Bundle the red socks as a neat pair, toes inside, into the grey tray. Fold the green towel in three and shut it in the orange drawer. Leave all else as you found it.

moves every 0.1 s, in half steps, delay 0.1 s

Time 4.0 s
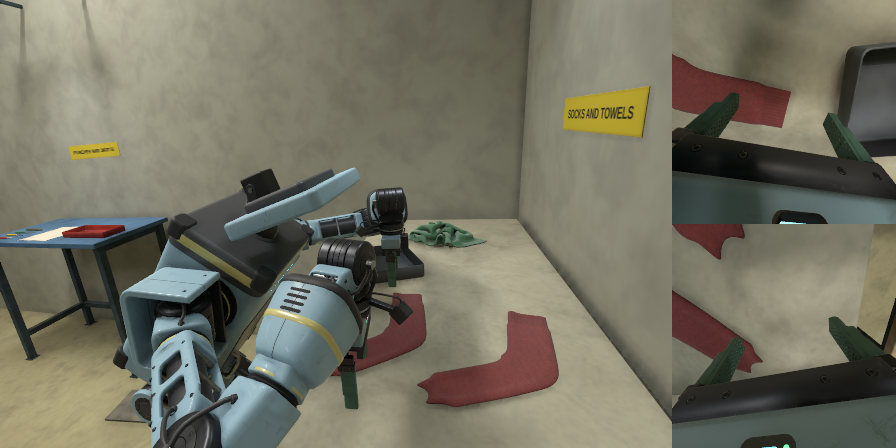C516 R500602372500600500481500402110e458581317 L531602469500600500520500598110e525581539

hold
R500494500 L500494500
R500480500e498482501 L500480500e496480501
R498464501e494464502 L498462501e494462500
R498450501499500498500e495452504 L498450501499500498500e492452500
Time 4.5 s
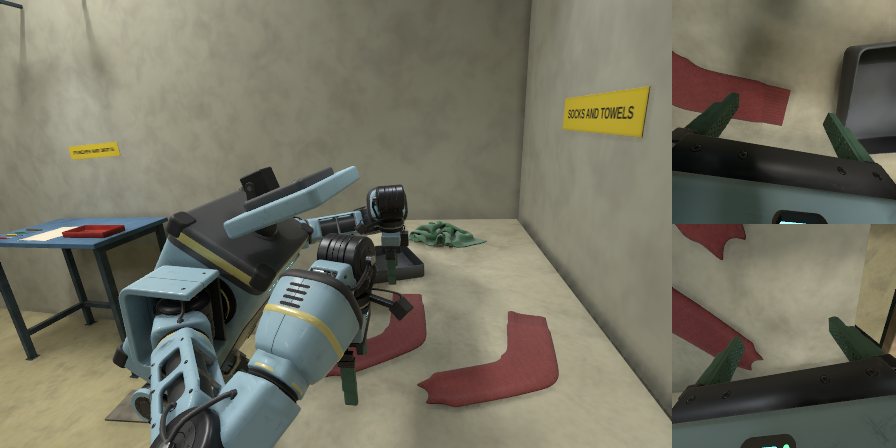C516 R500599372500600500480500402110e458580318 L531599469500600500520500598110e525579539

R500446500e497452505 L500446500e493452498
R502450499e497452505 L502450499e493452498
R500454500e497452503 L500454500e493454498
R500458500e497456503 L500458500e494456500
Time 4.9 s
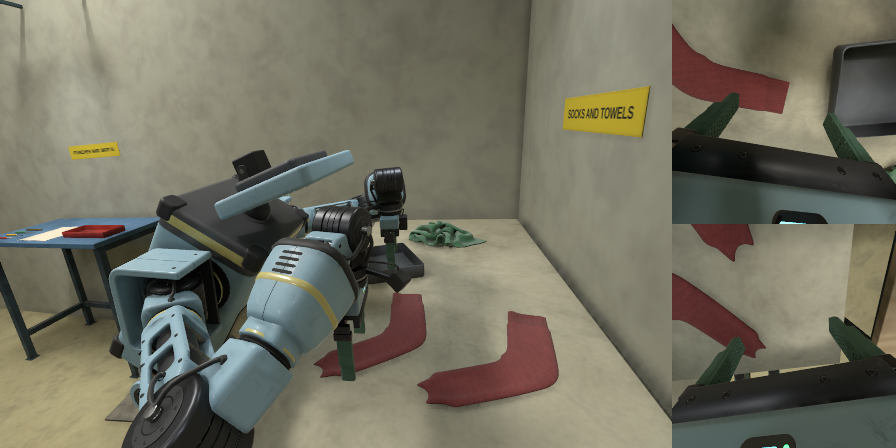C516 R500588372501600500480500402110e458569318 L531587469501600500520500598110e524568538

R500466500e496462501 L500466500e494462500
R502484499501500502500e494474500 L500484500501500502500e496476501
L502498499
hold
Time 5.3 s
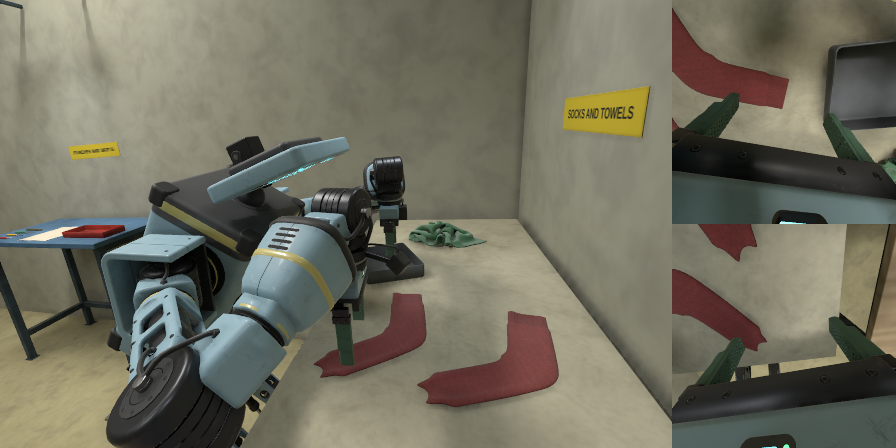C516 R500582372500600500481500402110e457561319 L531582469500600500520500598110e522560538

hold
hold
hold
E506506
E521482
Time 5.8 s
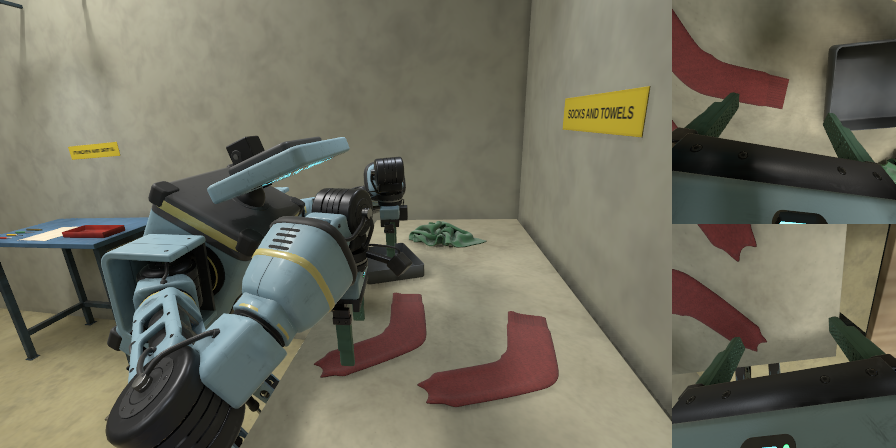C516 R500582372500600500480500402110e456561319 L531582469500600500520500598110e522560538

E540451
E552424
E550422
E534445
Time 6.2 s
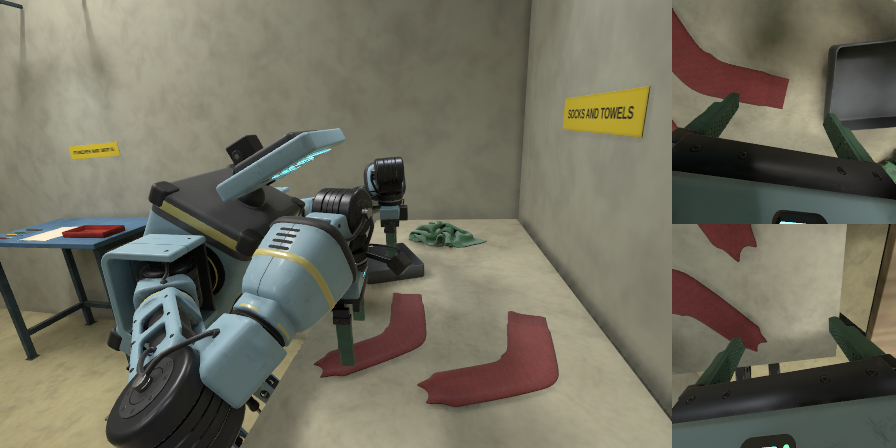C516 R501582372500600500480500402110e456561319 L531582469500600500520500598110e522560538

hold
hold
hold
hold
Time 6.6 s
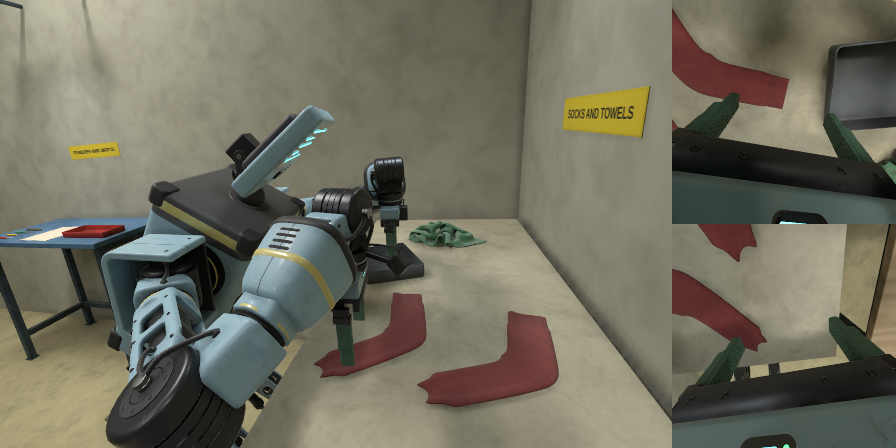C516 R501582372500600500480500402110e456561319 L531582469500600500520500598110e522560538

hold
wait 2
B502503492
B505508476
B509513458
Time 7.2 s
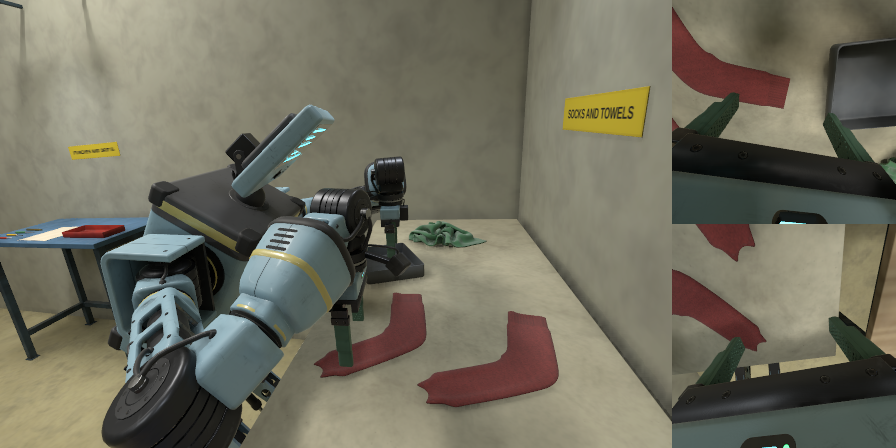C516 R499582371500600500479500402110e456561319 L532582468500600500521500598110e523560538

B512517445
B515519437
B515520435
R500500500 L500500500 B514519439
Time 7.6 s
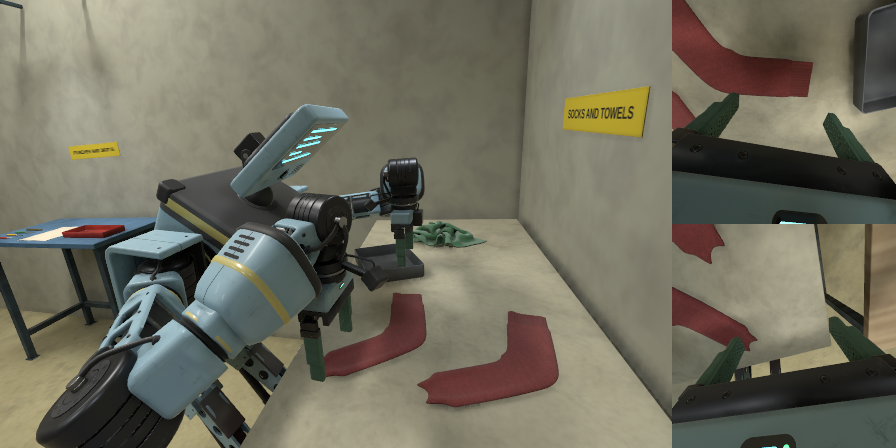C516 R491582364500600500463500407110e440561319 L539582454500600500537500593110e540560525

B511515449
B508511463
B504505481
hold
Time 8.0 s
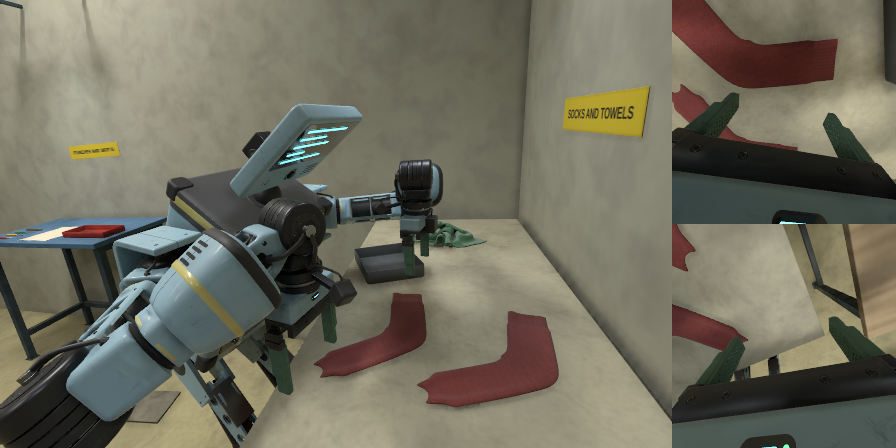C516 R483582358500600500450500413110e425561322 L543582441500600500550500587110e556560510

hold
hold
hold
hold
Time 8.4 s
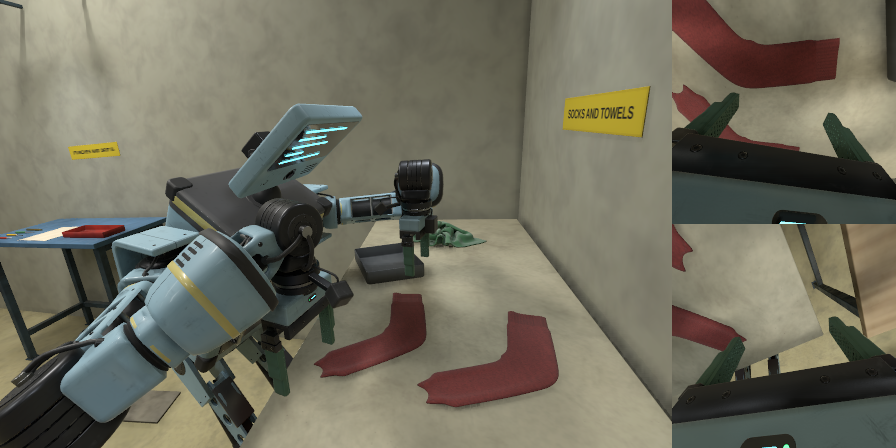C516 R482582358500600500450500413110e424561322 L542582441500600500550500587110e556560509

hold
R521506509500510500460e516492502 L525506497500500500460e500486511
R542514520500522500460e533482506 L553514492500498500460e499470520
R564520526500532500460e548474511 L579520488500496500460e498462516
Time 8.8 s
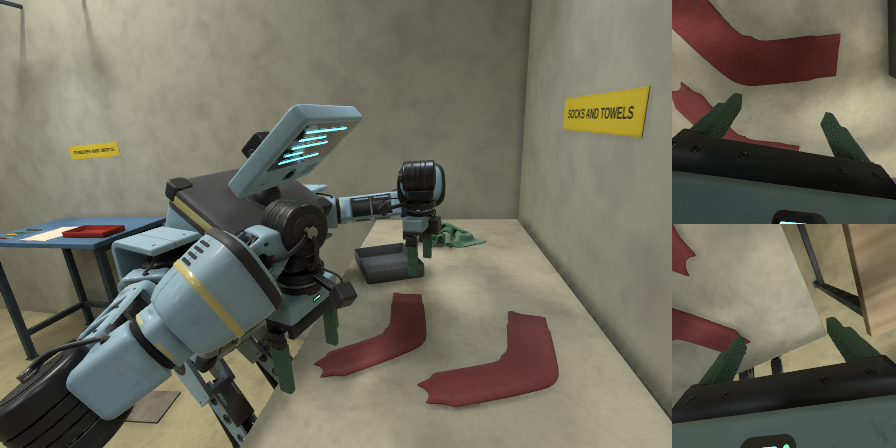C516 R485583359500600500446500416097e425560322 L546583440500600500550500587096e556559510

R574524529500538500460e554466517 L590524483500496500460e498456512
R581524530500542500464e560458521 L601526483500496500466e497468499
R586524532499546498500e567464527 L609524482e498490484
R589526534499548498500e571482532 L614524483499498498500e498502468
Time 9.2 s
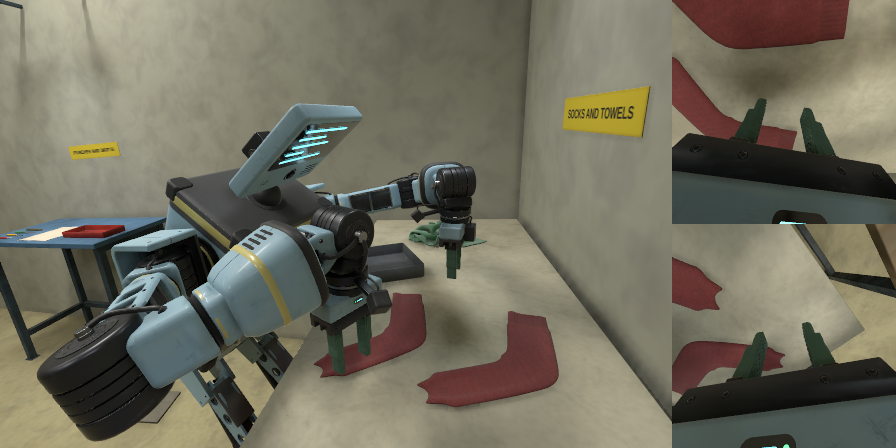C516 R501588366499600500424499435040e437553325 L566588437499600501547500588040e556551511

R586530532502548499500 L611522482499496498500
R584532531502546499500 L607524483499496498500
R580534533499542498500 L606526484499496498500
R567536527499534498500 L592532487
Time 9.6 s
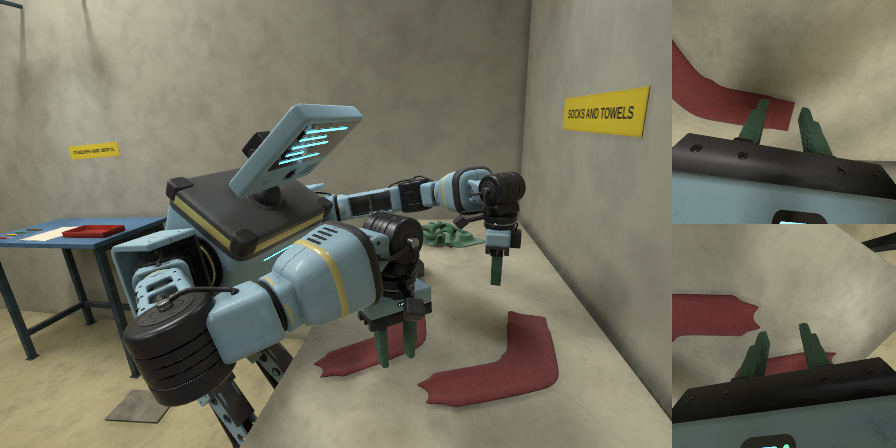C516 R520594373499600500406499465040e453552333 L590593434499600501545500589040e555552502

R555538523501530497500 L577538489499498498500
R541542516501524497500 L558546490
R523548510500512500500 L532554494
R510542504500504500500 L510552498
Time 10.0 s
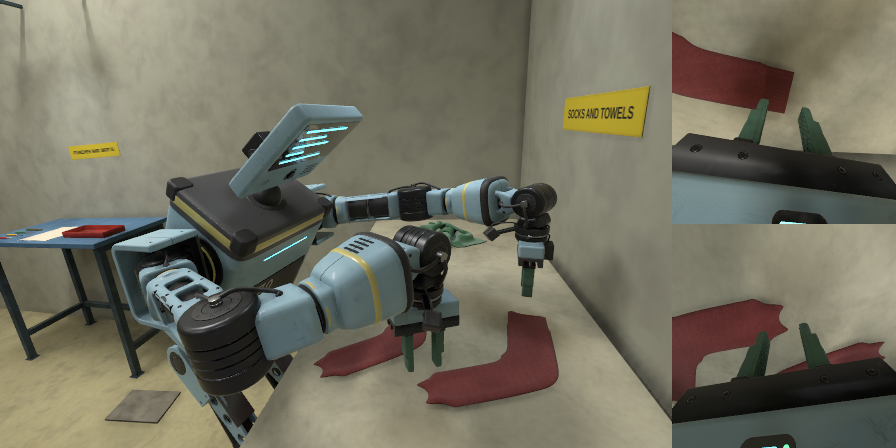C516 R530603377500600500401500484040e463555339 L605601432499600500543500590040e552555488

R503524501 L500530500
R500506500
L499500498
hold
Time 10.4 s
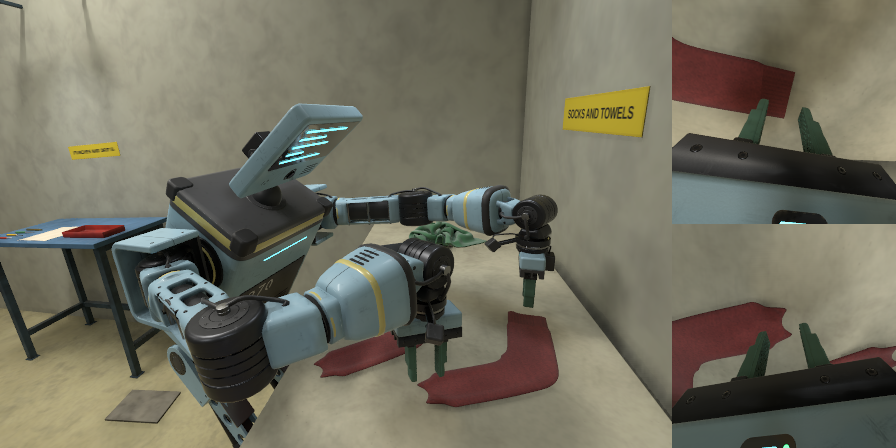C516 R531607377500600500401500485040e464558340 L605607432500600500543500590040e552558487

hold
R503522503e500504500 L501522502
R504544505e506514504 L502544506500498500500
R504548505 L504550505
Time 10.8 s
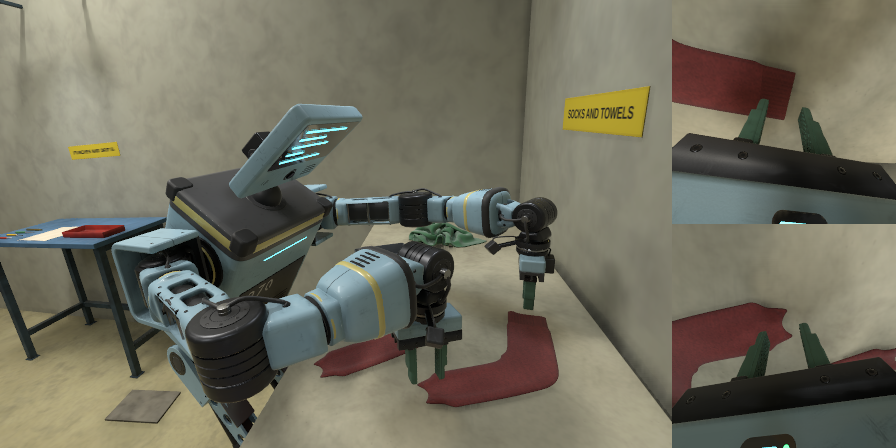C516 R531610378500600500401500485040e464559340 L605610432500600500543500590040e552559487

R504536500 L503538503
R502528499 L500528500
R500518500 L500518500
R500508500 L500510500
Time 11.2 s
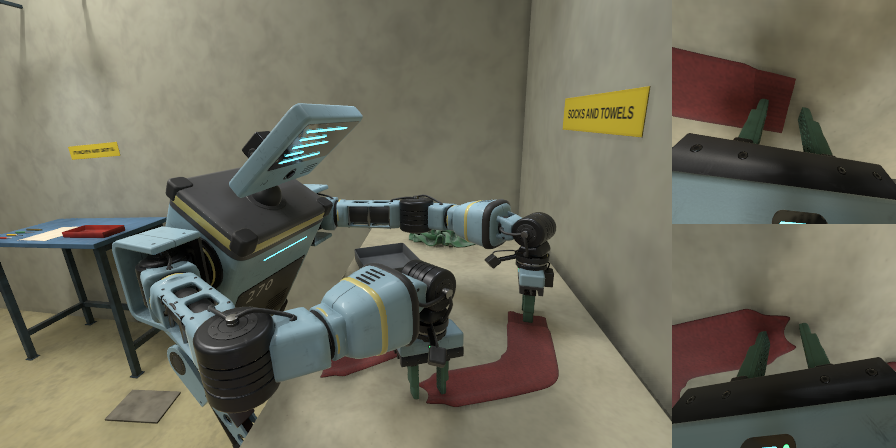C516 R532618378500600500401500485040e465563341 L606617432500600500543500590040e552563488

R500506500500498500492 L500504500500500500492
R504506500 L499504496
R506506500501500502488 L498504494500500500491
R509506501 L496504491
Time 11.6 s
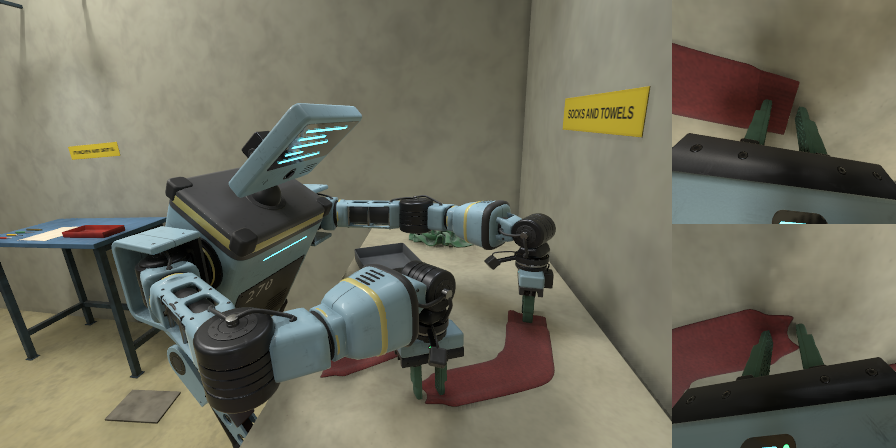C516 R533618378501600500401501484025e465563341 L605618432500600500543500590026e552564488

R509506501498500501492 L498504490502500499490
R509506501 L497504488502500499490
R506506500501500502493 L497504493500500500495
R509506501 L496504491
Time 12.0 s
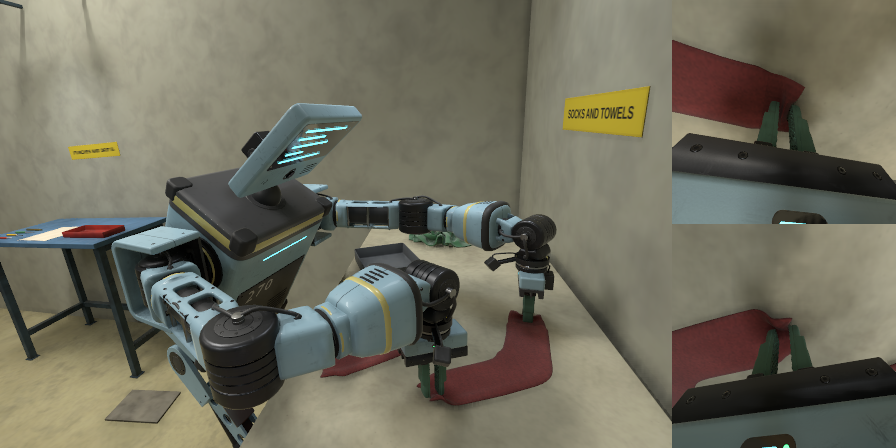C516 R534618378501600500401501484009e466563342 L605618430500600500543500590009e552563486

R509506501500500500495 L496504491500500500495
R509506501 L496504491
R506506500 L498504494
hold
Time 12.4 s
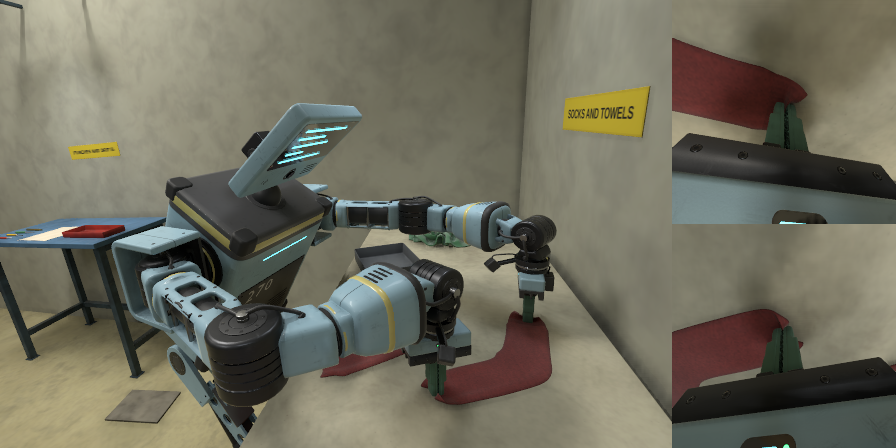C516 R536618379501600500401501484002e467563343 L604618429500600500543500591003e551564485

R502504499 L497502497
R494486500 L489484500501500502490
R487460499501498502500 L481458507501498502500
R479434502500496500500 L471430514500496500500
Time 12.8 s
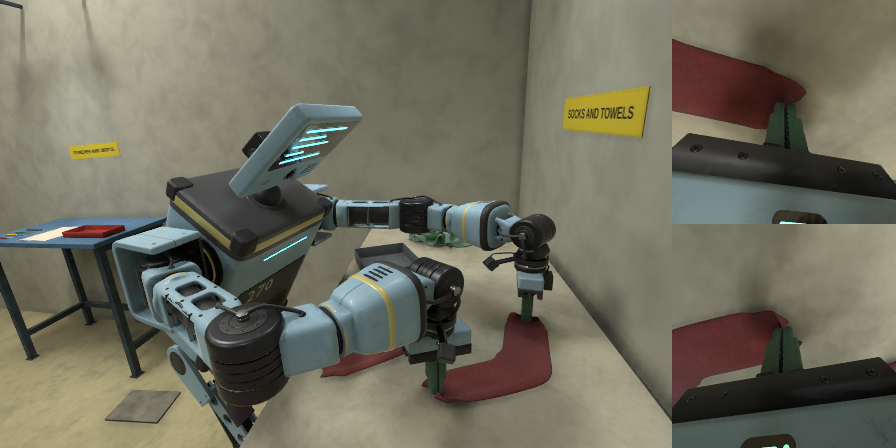C516 R535616379500600500401500484002e467563343 L602615428500600500542500591003e552563486

R474420506500494500500e485454489 L464416517500494500500
R468414506500492500500 L456412520500494500500
R463412504501492502500 L449412523501492502500
R457420504499492503500 L440420528501490502500
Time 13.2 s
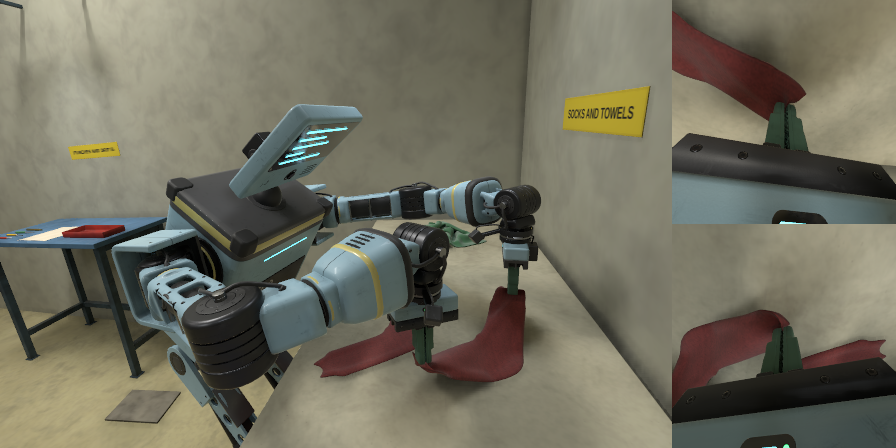C516 R530598379501600500402501479002e464554340 L594598432501600500539500592003e554556496

R451432507499490503500 L432432534501488502500
R445448509500488500500 L422448537500488500500e500468565
R441462508500486500500 L414460538501486502500e497464564
R439472509501486502500 L414474538501486502500e496476560
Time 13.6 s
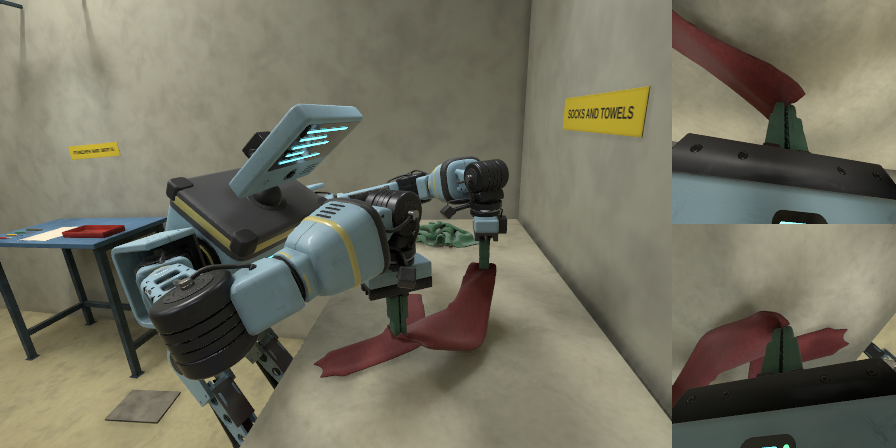C516 R519585381501600500404501471002e458548337 L579584440501600500530500595003e555549509

R441480508501486502500e465476482 L418482537501486502500e495490552
R451484507501488502500e464466486 L429486533501488502500e496492538
R461488505501492502500e472476490 L446488526501492502500e496494527
R480494504 L469494514e498496516
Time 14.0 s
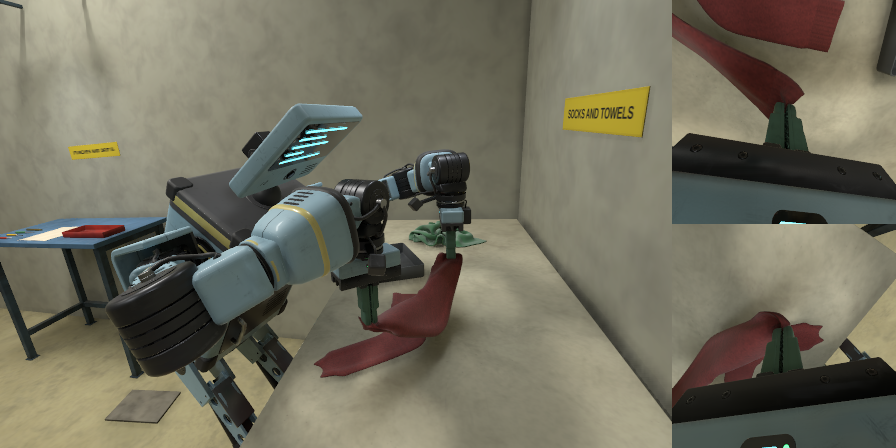C516 R507581383500600500407500462002e451543333 L563580447501600500522500598003e554545521

R494500500500498500500 L489500504501498502500
hold
hold
hold
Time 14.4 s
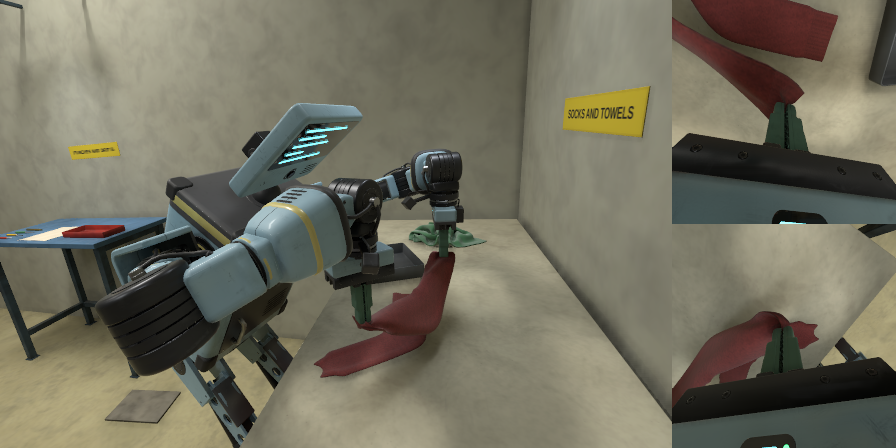C516 R505580383500600500408500461002e449542333 L560580448500600500520500598003e554545523

hold
hold
hold
hold
hold
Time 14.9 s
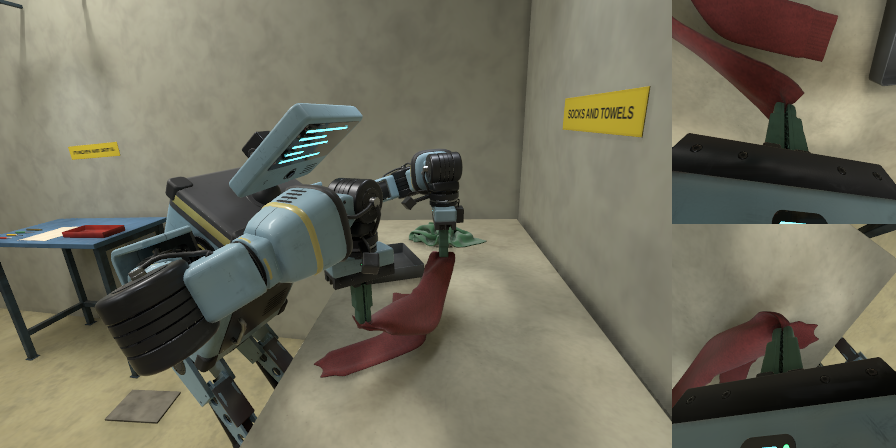C516 R505580383500600500408500461002e449542333 L560580448500600500520500598003e554545523

hold
hold
hold
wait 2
R500518500 L500518500
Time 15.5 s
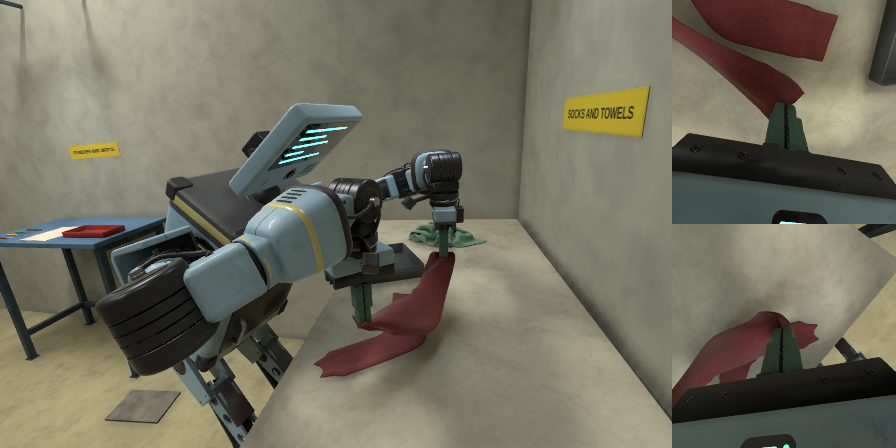C516 R505580383500600500408500461002e449542333 L560580448500600500520500598003e554545523

R496538501 L499536503
R485548510 L485546512
R471548524 L471546524
R459552533 L459552533
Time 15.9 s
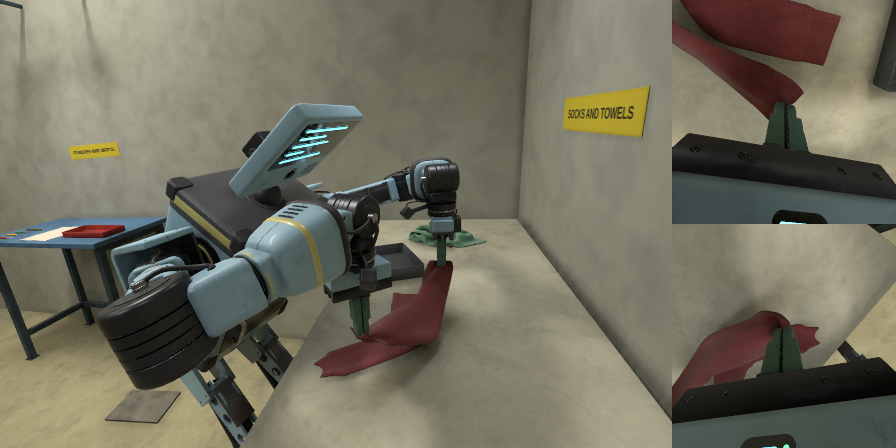C516 R503588385500600500408500461002e449545332 L558588450500600500520500598003e554548524

R456556537 L458556534
R458562536 L456560535
R458560536 L456560537
R458558534 L460560535e492524540
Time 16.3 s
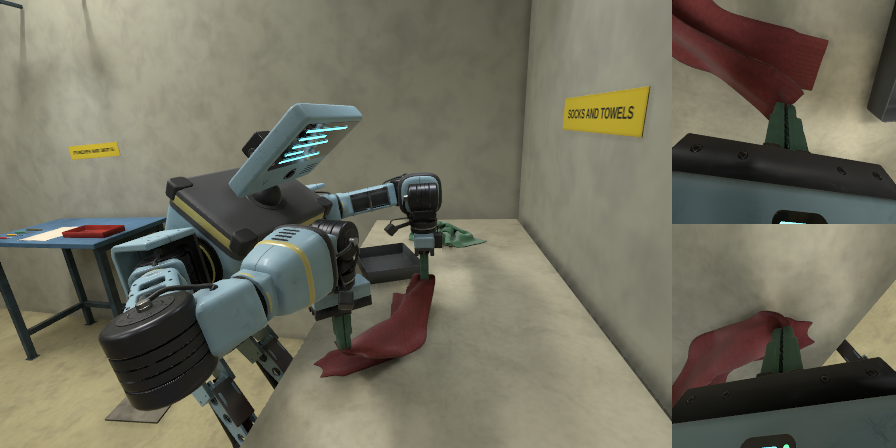C516 R494601392500600500408500461002e448550331 L549600457501600500520500598003e554554533

R458556530e504520499 L463558532e491520532
R465548525 L467550526e493518526
R472540522 L473542524
R480530514 L481532516
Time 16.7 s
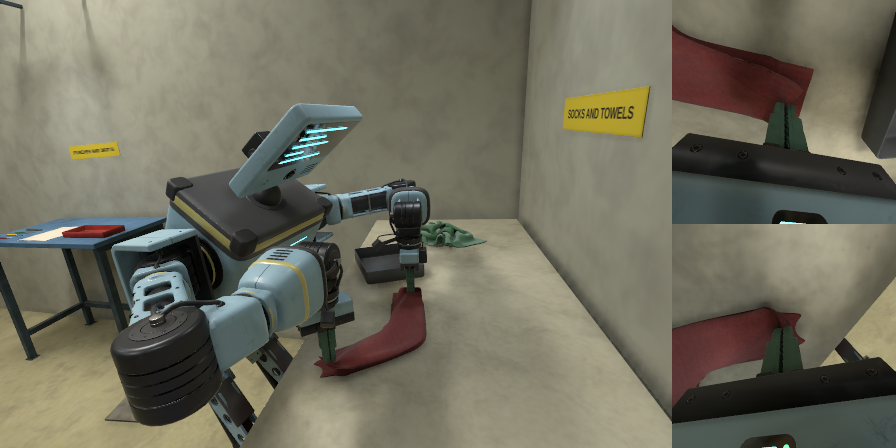C516 R486612399500600500408500461002e449555330 L541612464500600500520500598002e552559540

R487522510500500500515 L487522510500500500514
R493512505 L493512505
hold
hold
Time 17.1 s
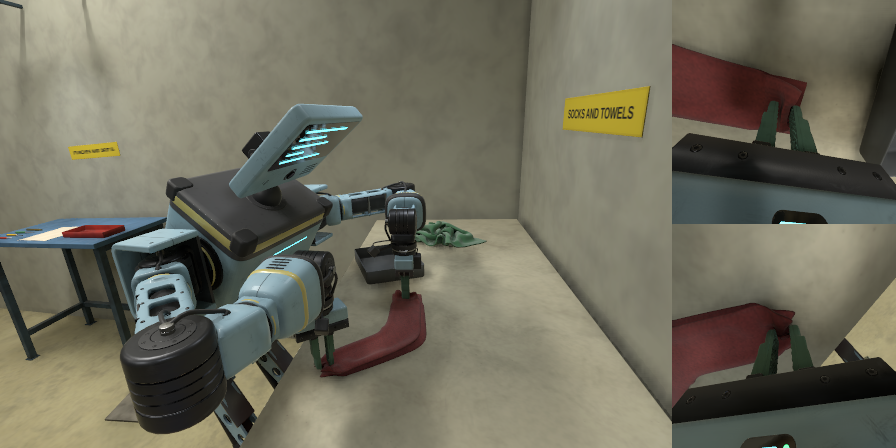C516 R483616400500600500408500461017e450558331 L539616466500600500520500598017e551561542

R500498500500500500507 L500500500500500500508
R497498499 L500498504
R491496495 L503494512
R482494492 L504492520
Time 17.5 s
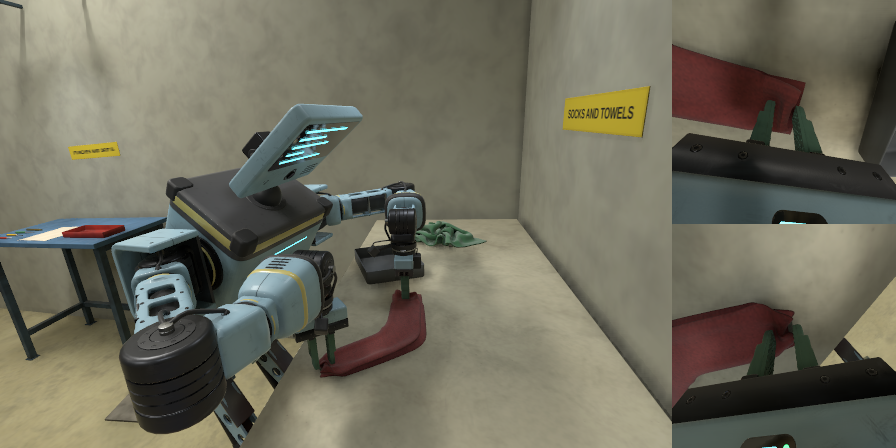C516 R483616400500600500408500461024e450558331 L539616467500600500520500598025e551561542

R474490489 L505488528
R470482488501500504500 L504482533
R470476488502500506528 L506474532498500501528
R482472492503500503500 L504472520494500502500
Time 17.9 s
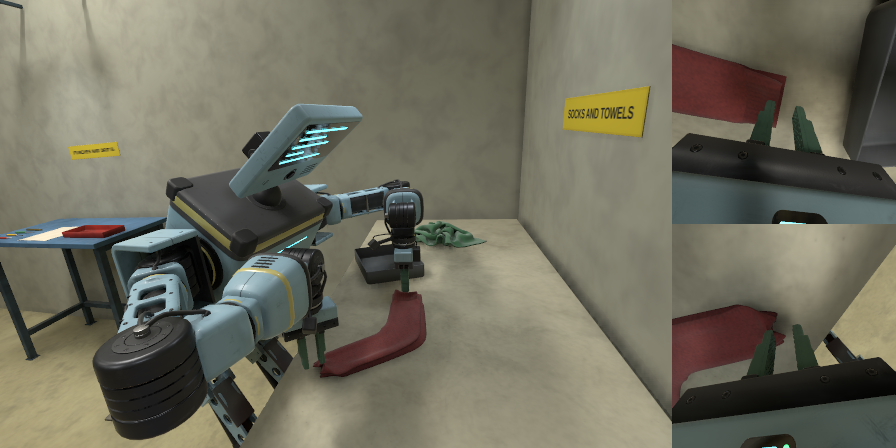C516 R477613398499600501408499461025e445557328 L540612473500600500520500598025e549560549

R499472498504500499500 L503472501490500502500
R526474507503500490500 L498474473493500503500
R544478513501500487500 L497478456
R533486508 L499488466
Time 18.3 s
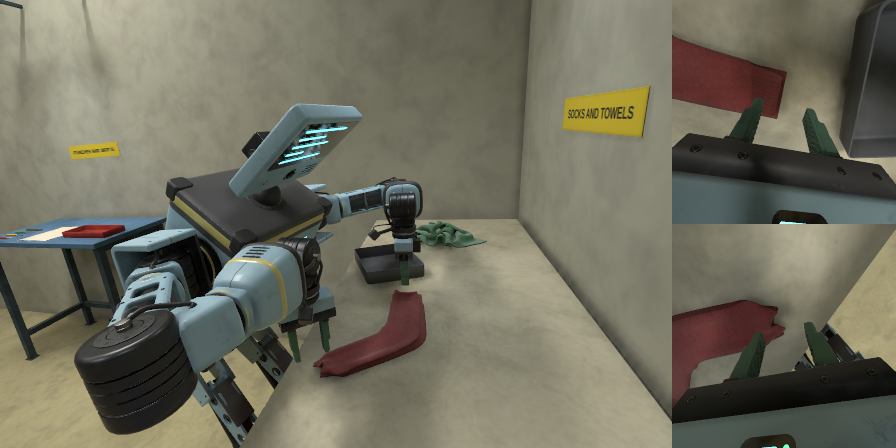C516 R479607398503600503408504461052e443554327 L540606471499600494520506598053e547559552

R514496503 L499496487
R501500502499500498500
hold
hold
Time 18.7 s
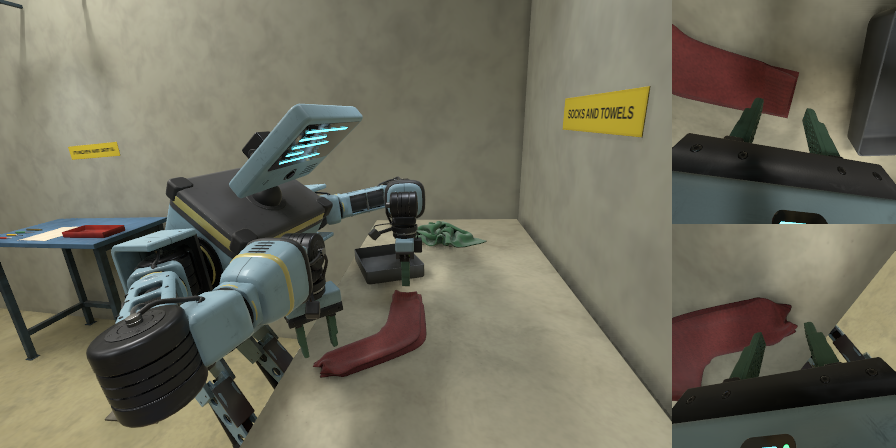C516 R482606399505600502408506461052e445554329 L540605468499600495520506598053e549558547

R502528499e503512501
R500554500e504526499 Le496492501
R498554501e502526499
R500538500e503520503
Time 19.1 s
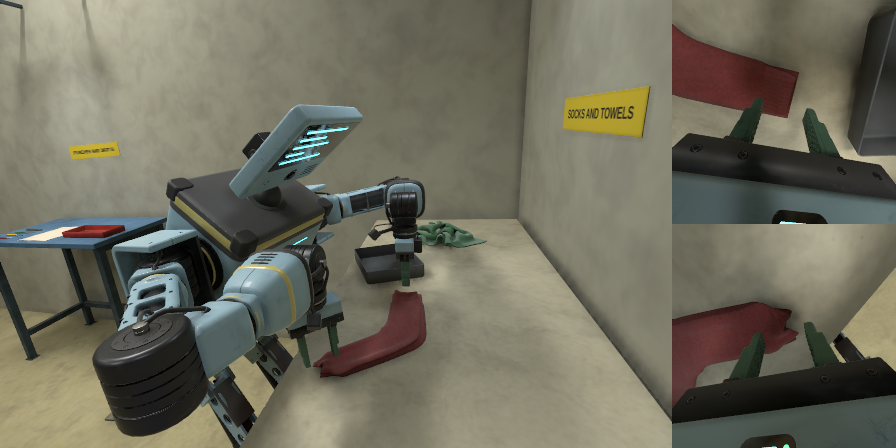C516 R482613399505600502408506461052e446556329 L540605468499600495520506598053e549558547

R501526502
R500518500
hold
R500504500500500500490
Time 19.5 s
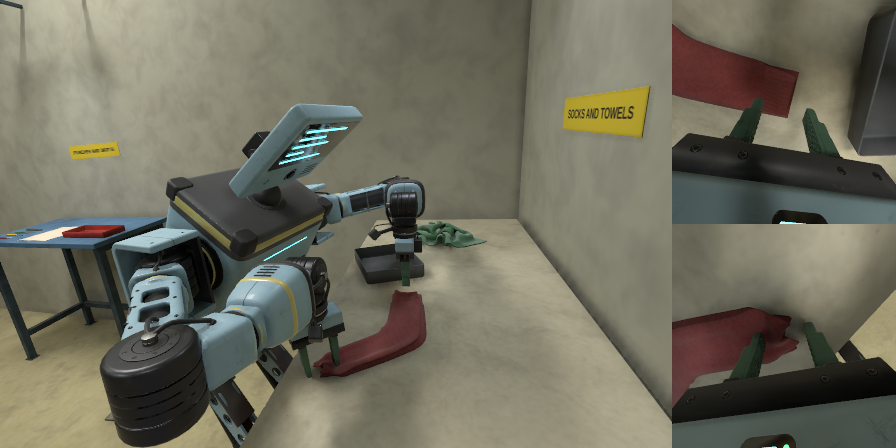C516 R482618399506600502408506461052e446560329 L540605468499600495520506598053e549557547

R505504502
R509504505501500497488
R510504504503500497500
R510504504503500497490
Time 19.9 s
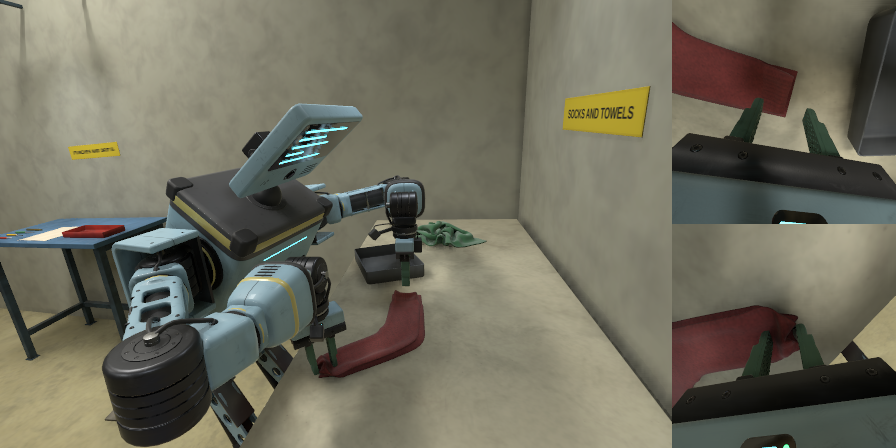C516 R484618400507600503408508461031e446560329 L540605468499600495520506598053e549557547

R512504504
R510504504501500497490
R512504504
R509504505500500500494
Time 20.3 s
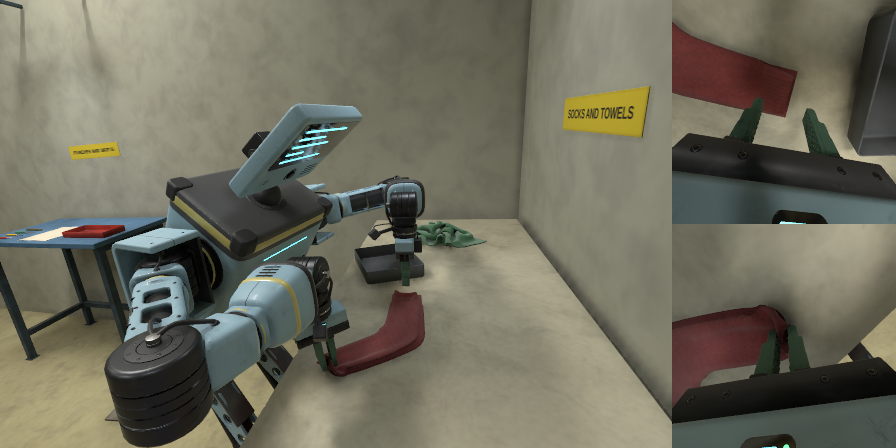C516 R486618401510599505408511462012e447560329 L540605468499600495520506598053e549557547

R509504505500500500494
R505504502
hold
R504500500499500503500
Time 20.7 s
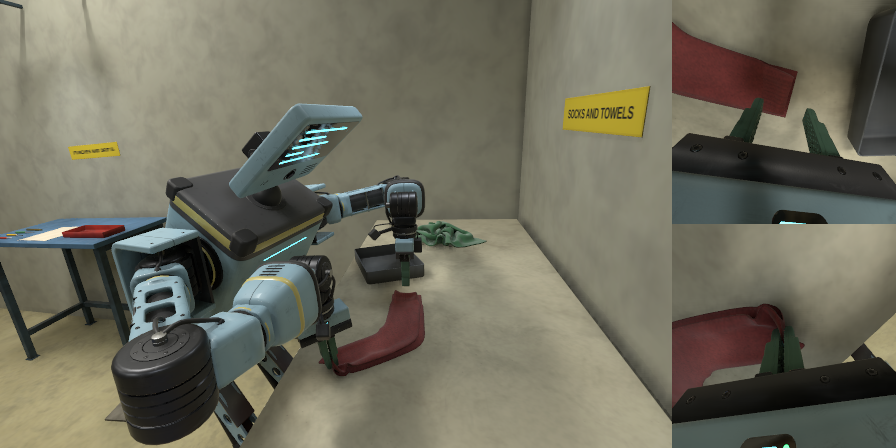C516 R487617402510599505408511462004e448560330 L540605468499600495520506598053e549557547

R516482507494498511500
R532460515490496519500
R545444525493492516500
R553438531498490505500
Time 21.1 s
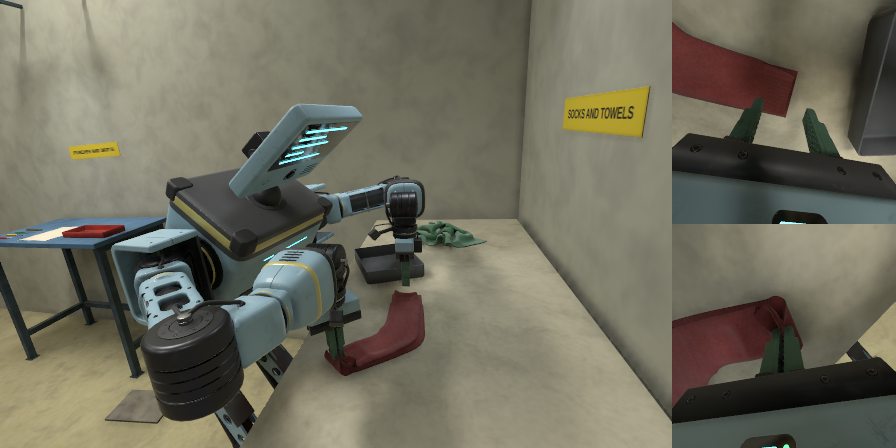C516 R492612404501600500409501459003e455557333 L540605468499600495520506598053e549557547

R561440534500488500500 L500500500
R570448537500488500500
R574482540500488500500e552482550
R569520539500486500500
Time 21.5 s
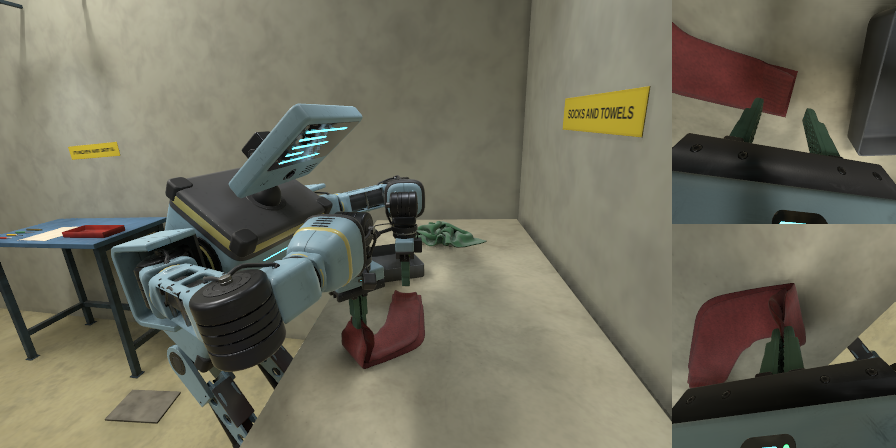C516 R506600411500600500413500452003e466550343 L540605468499600495520506598053e549557547

R563542535500488500500
R556548532499490498500
R544552523499492498500
R531550518501494497516
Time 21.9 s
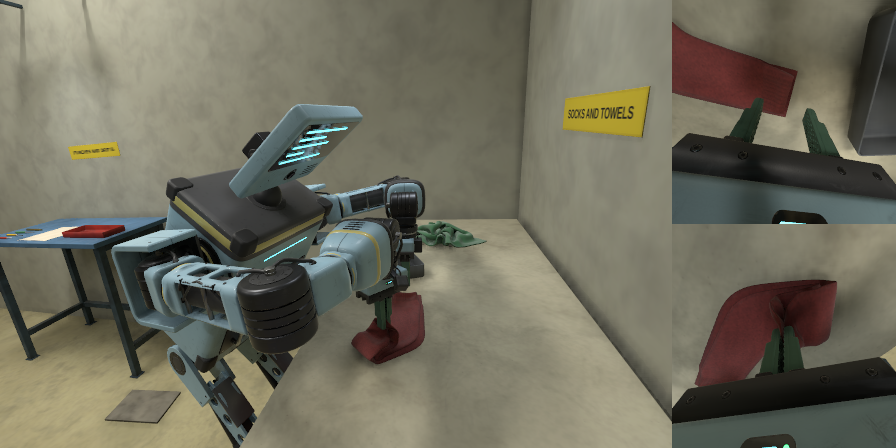C516 R519609419499600500417499444003e476553353 L540605468499600495520506598053e549557547

R517532510
R509512505500498500515
R509498505
R512496508
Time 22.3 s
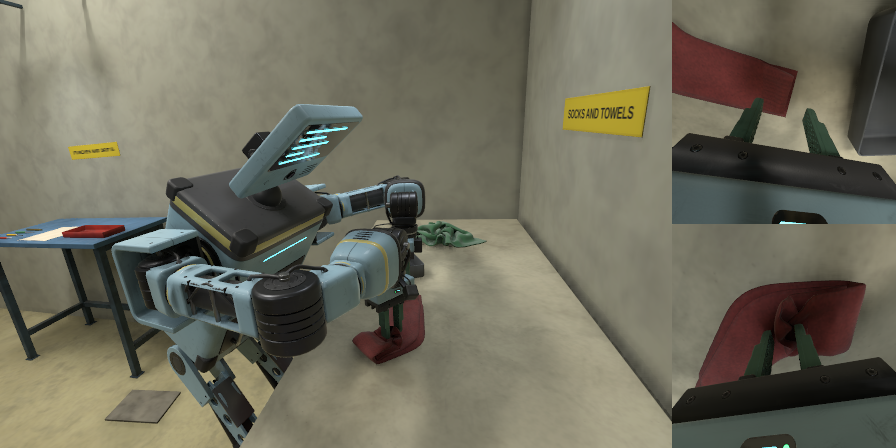C516 R522614421499600500418499442028e479558357 L540605468499600495520506598053e549557547

R521492515
R528490521
R533482523
R530472522
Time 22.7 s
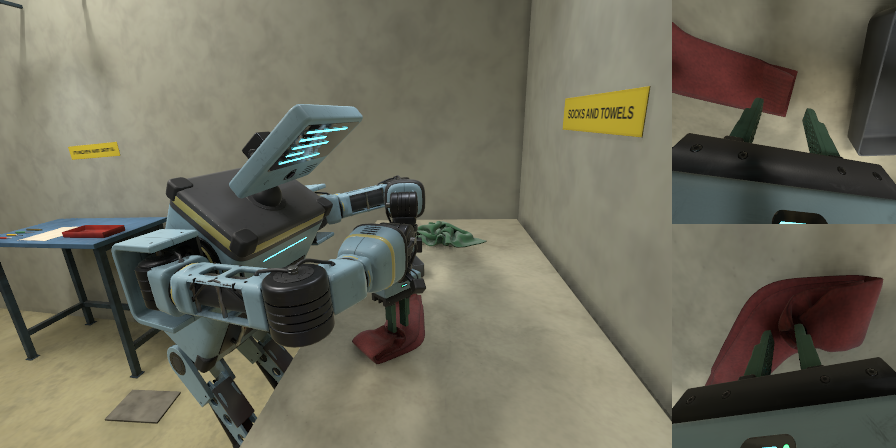C516 R527612424499600500418500442028e482557361 L540605468499600495520506598053e549557547

R516442507e503462514
R493418483501502497500
R468428452501506497500
R448456428500508500500
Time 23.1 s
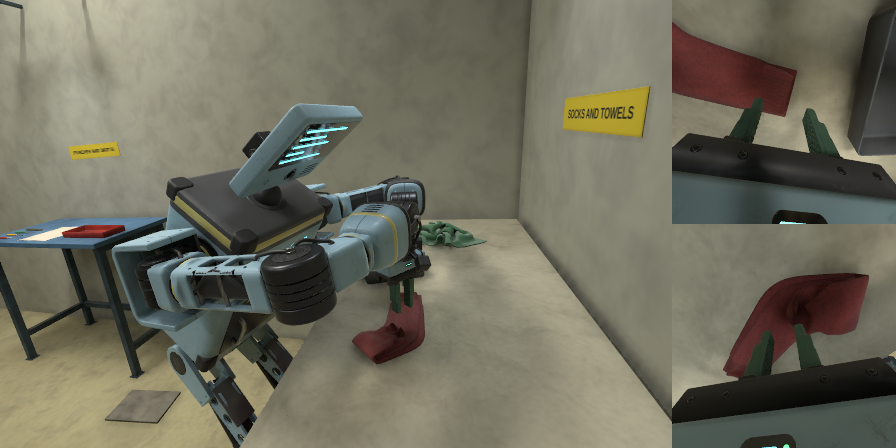C516 R529599424501600500418501443028e482550364 L540605468499600495520506598053e549557547

R438476415499508503500
R437480411501508502500
R437484411500508500500e424494423
R438488415500508500500e423496432
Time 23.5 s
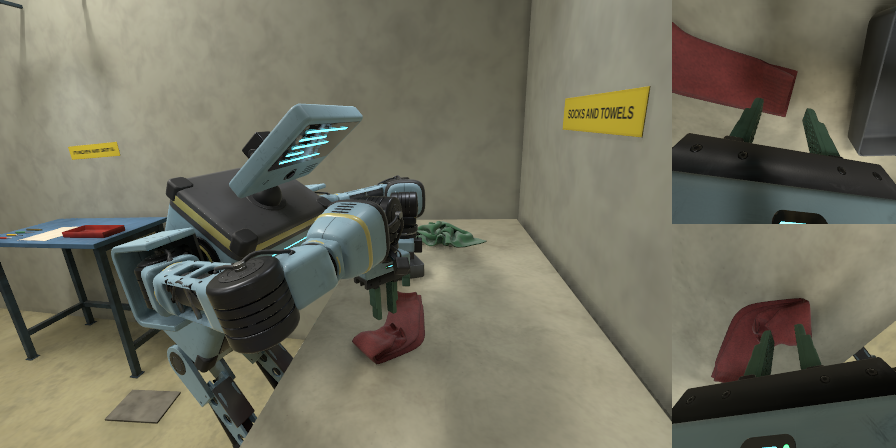C516 R516593405500600500414501448028e470548347 L540605468498600494520506598053e549557547

R461494446e449498458
R486498482499502503500
R500500500
hold
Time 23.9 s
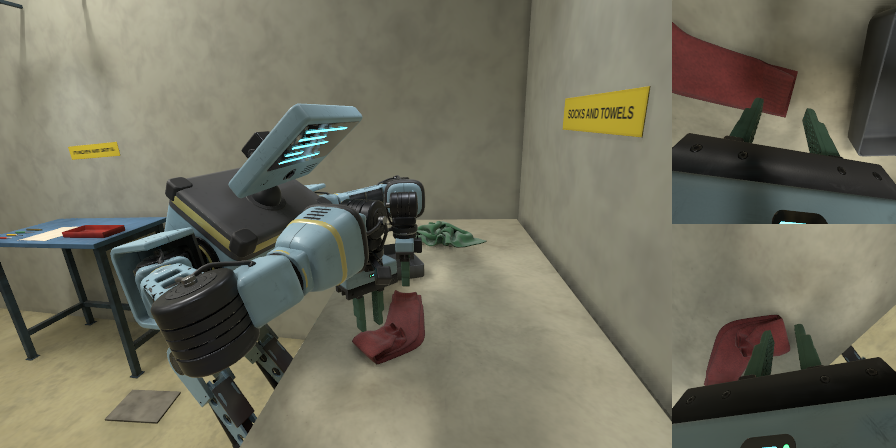C516 R509592396500600500413500451028e459547338 L540605468499600495520506598053e549557547

hold
hold
hold
R499500498
R499500498
